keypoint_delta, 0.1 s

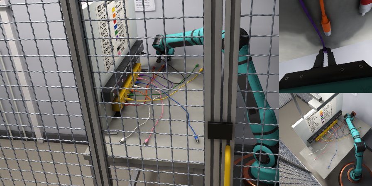R 117 866 2113, 24 75 62, -93 0 36, 13. Camera 901, -4 47 88, 100 9 0

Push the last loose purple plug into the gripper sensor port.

R516454473464501513487501497
